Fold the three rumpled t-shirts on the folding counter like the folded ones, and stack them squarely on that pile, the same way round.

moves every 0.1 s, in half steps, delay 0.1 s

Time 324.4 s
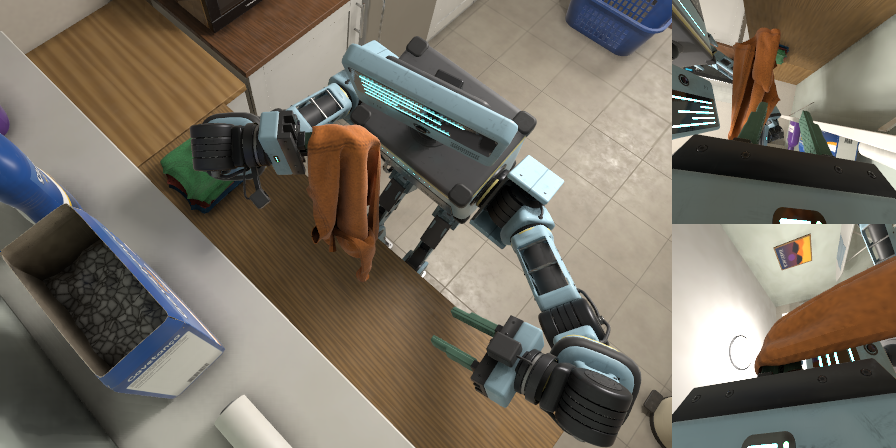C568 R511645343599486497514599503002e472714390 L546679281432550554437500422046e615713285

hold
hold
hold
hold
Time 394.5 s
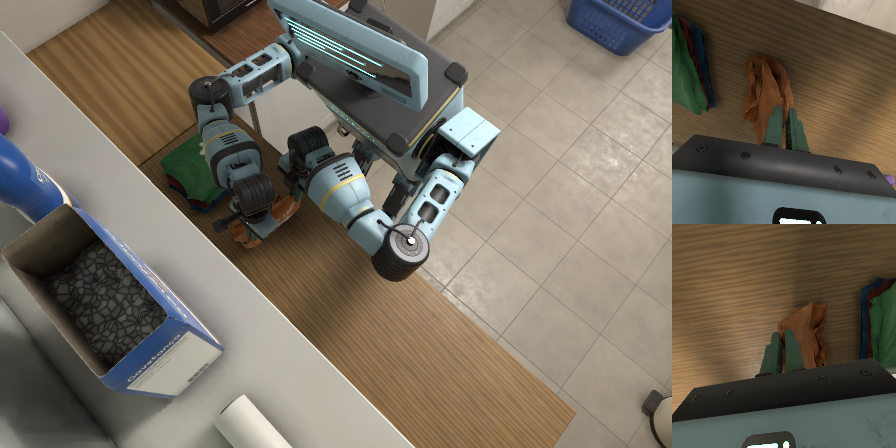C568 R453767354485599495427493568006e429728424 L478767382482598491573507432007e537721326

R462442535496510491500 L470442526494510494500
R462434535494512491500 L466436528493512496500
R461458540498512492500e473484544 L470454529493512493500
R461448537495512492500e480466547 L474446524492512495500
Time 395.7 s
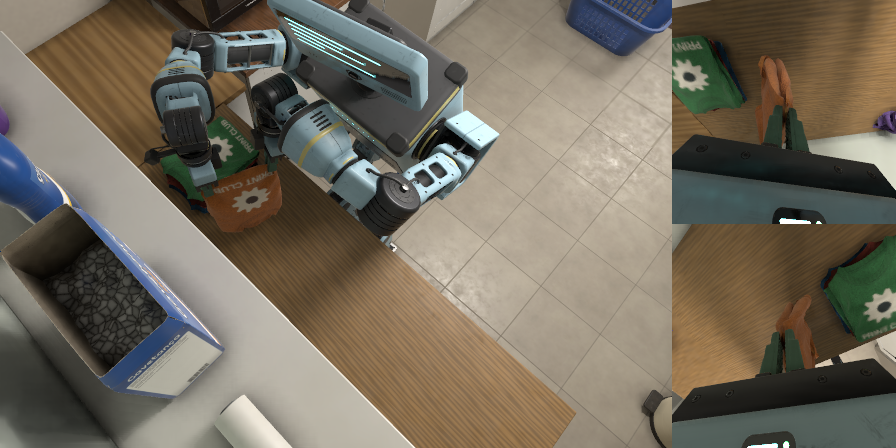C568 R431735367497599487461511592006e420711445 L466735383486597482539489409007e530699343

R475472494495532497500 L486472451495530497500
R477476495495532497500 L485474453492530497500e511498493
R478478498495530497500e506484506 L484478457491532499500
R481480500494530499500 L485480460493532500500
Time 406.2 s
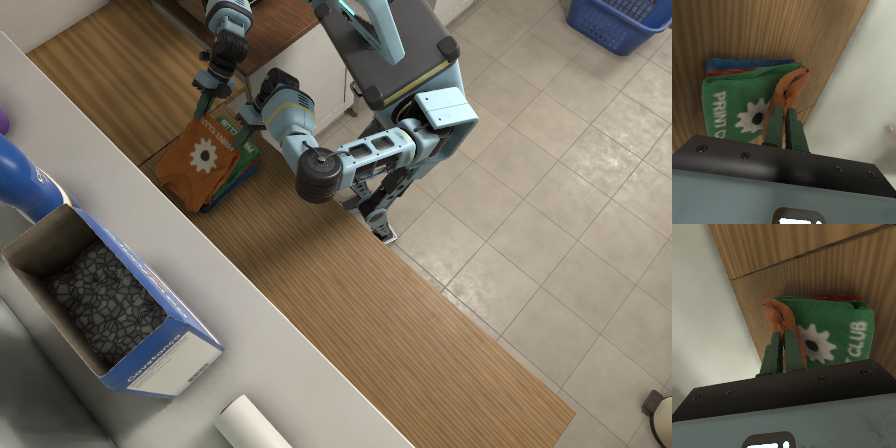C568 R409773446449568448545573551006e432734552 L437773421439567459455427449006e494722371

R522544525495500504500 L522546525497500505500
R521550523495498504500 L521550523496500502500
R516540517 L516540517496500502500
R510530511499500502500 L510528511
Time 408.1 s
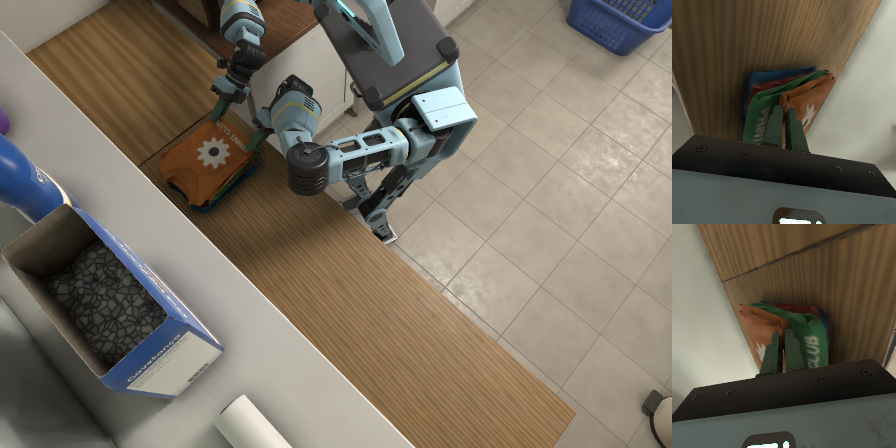C568 R415787453447565445542576549006e434743559 L443787428436563456457424451006e489729379

R507504507 L507502507e498486511
R502494504
hold
L500498500
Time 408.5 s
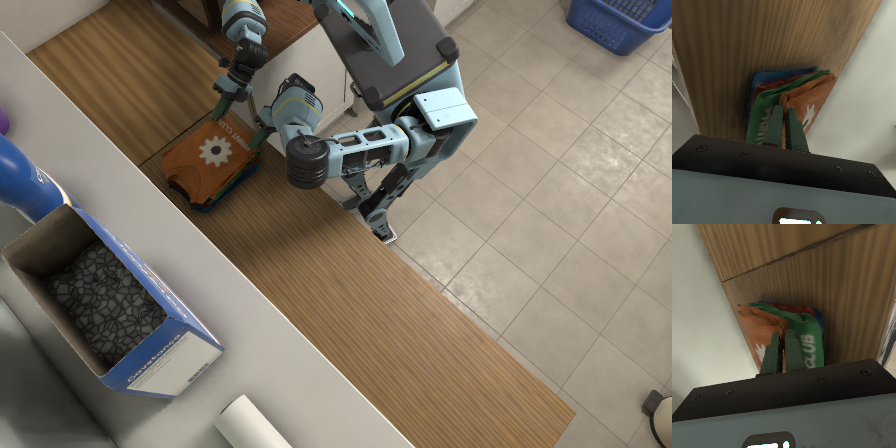C568 R416787454447565445543576549006e434743560 L445787429437564456457424451006e488726381

hold
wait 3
R500498500500500500515 L500498500499500502507
R500496500500500500514 L500496500499500502513
R502494501 L502496501
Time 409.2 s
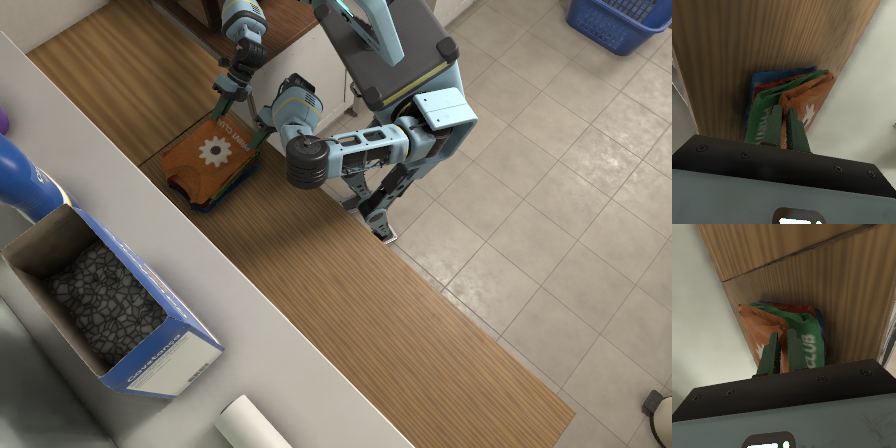C568 R416787454447565445543576549018e434743561 L445787429436563456458423452016e488726381

R502496501500500500506 L502496501500500500507
R502496501 L502496501
L501496503
R502498501
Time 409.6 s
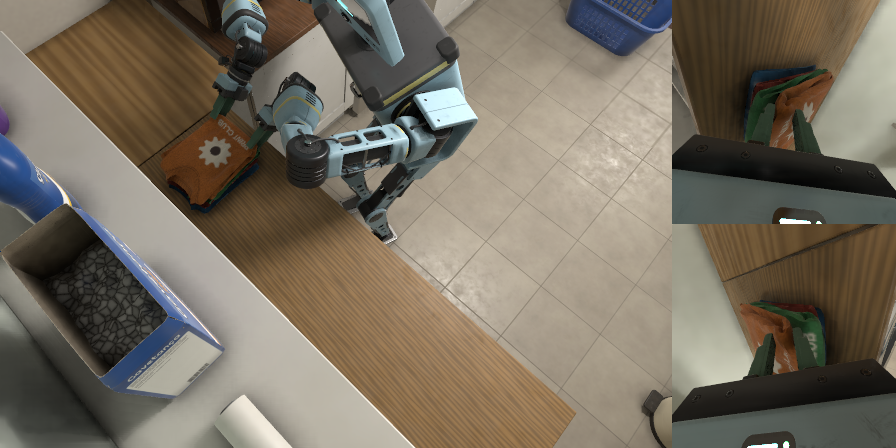C568 R417786455447565445542576549026e435743561 L445786429436563456458423452026e488725381

L500500500
hold
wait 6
L501500498
hold
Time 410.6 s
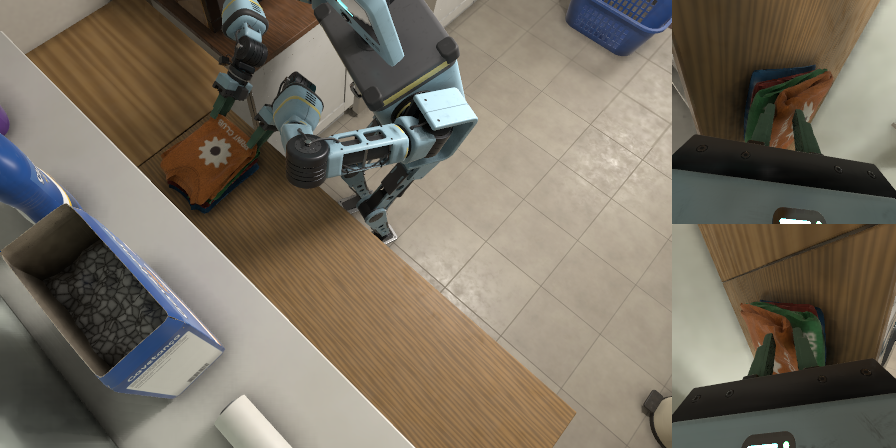C568 R417786455447565445543576549026e435743561 L445786429436563456458423452026e488725382

hold
hold
R507494507 L506492509
R516484517500500500505 L514484518500500500504e500474519
R522472525e513484525 L524474526e503450530
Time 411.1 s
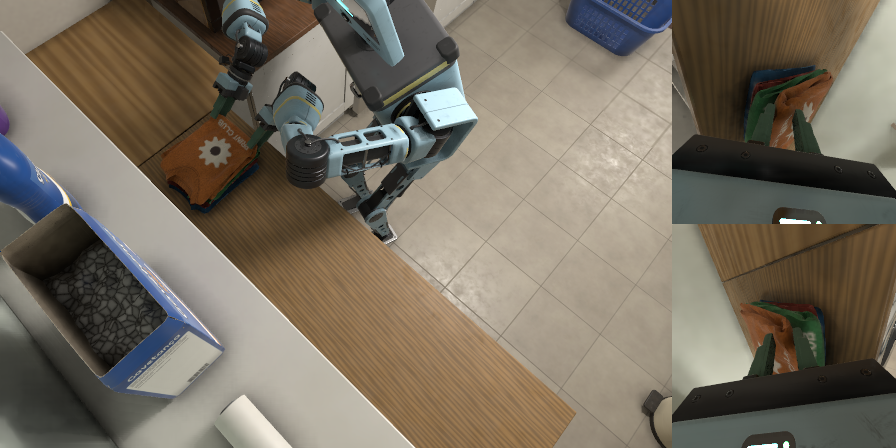C568 R417785455448565445543576549026e435742561 L445785430436563456458423452026e488725382

R525464527 L528466527e506438532
R523468524e510490522 L526466519e511446524
R510446514499500502503 L514448511500500500504e523432516
R510464514501500498500e506488513 L517460503
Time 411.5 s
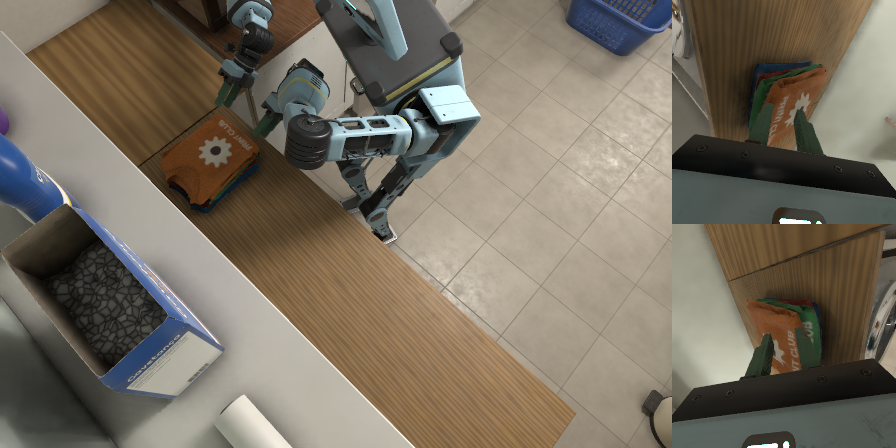C568 R422777460447564444542577548031e438737567 L450777435435562456458423452030e490712388

R503438511499500502504 L511438502499500502504
R498440511 L510442499502500501500
R497456512 L511454497501500498500
R495454508 L507452497
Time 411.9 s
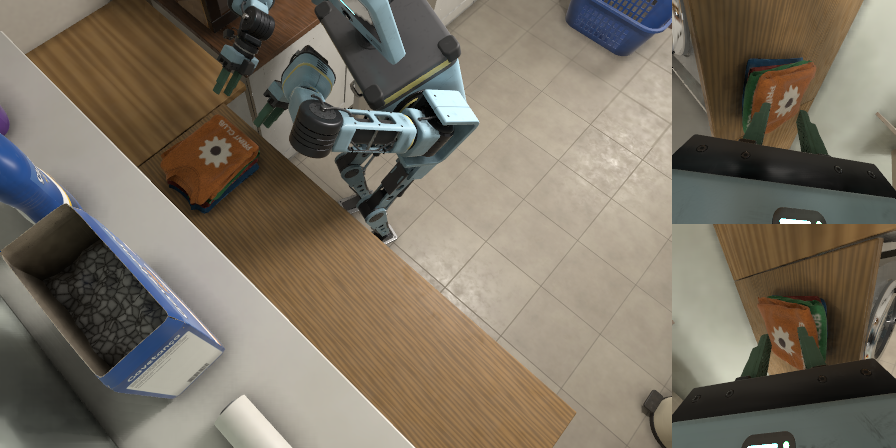C568 R423767463447565445542576549038e440733570 L453767436436563456457424452038e494704388

R494466506 L505466496
R496482502 L502482497
R498492499500500500505 L500494500500500500505
hold
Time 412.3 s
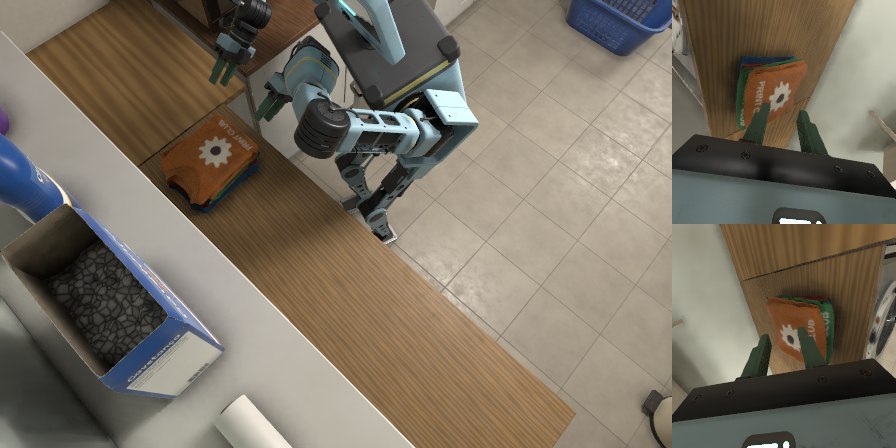C568 R422759465447565445542576549038e441730571 L455759435436563456457423452038e497700386

L500500500500500500497
R500502500500500500497
hold
R500500500
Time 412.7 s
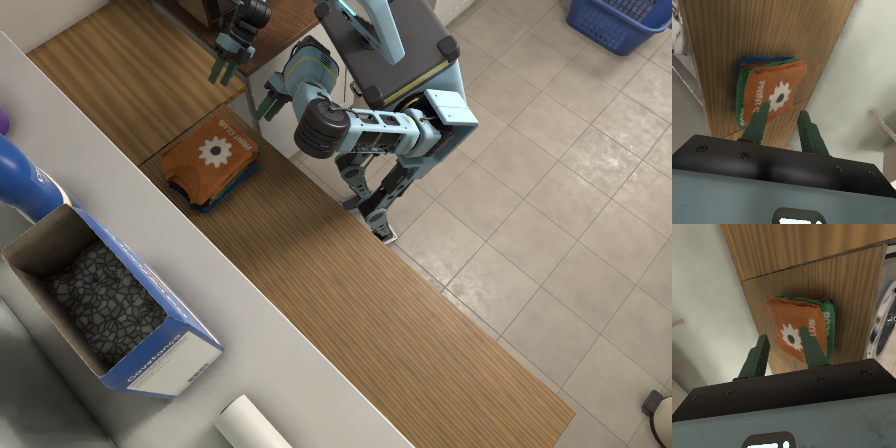C568 R422759464447565445542576549040e441730571 L455759435436563456457424452040e497700386

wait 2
B500501501
B501504504
B502509507
B503514511
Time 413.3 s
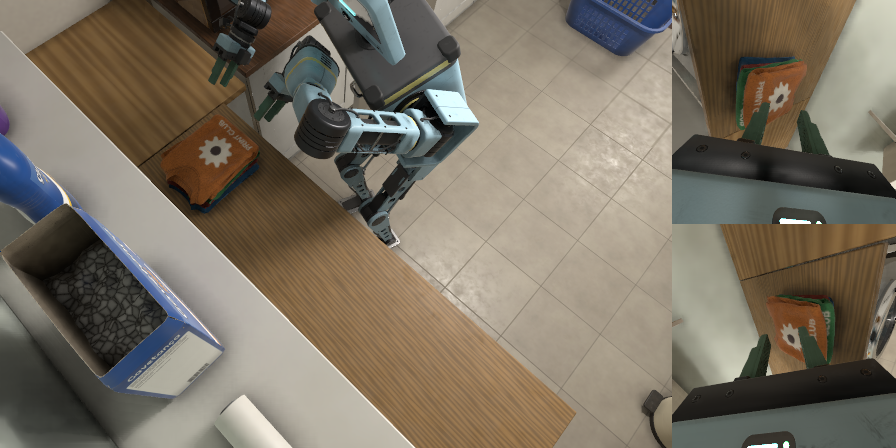C568 R422759463448565444542576549040e440730570 L455759434436563456458423452040e498700385

B503518515
B504522519
B505526522
B505529524
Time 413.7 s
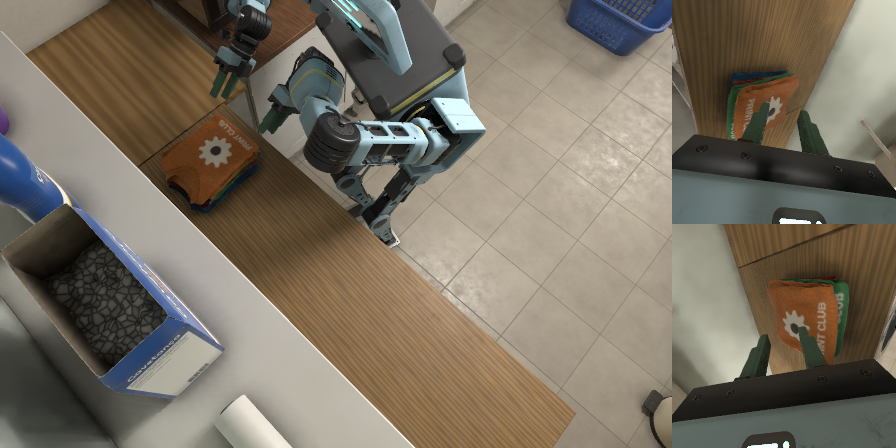C568 R425759451450565442540576551040e438730558 L459759423438563453460423450040e503700376

B505532527
B506534529
B506536530
B506537531
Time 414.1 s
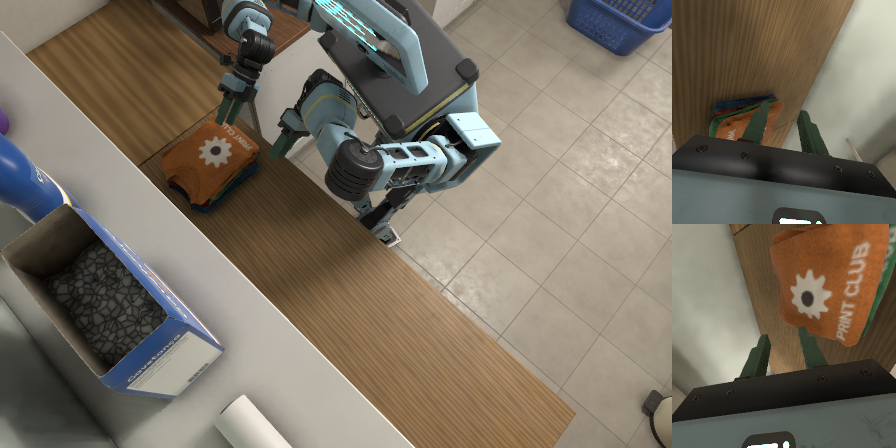C568 R431759427455565438536576554040e436730535 L467759402442563449464424447040e515700359

B506538532
B507538533
B507537532
B506537531
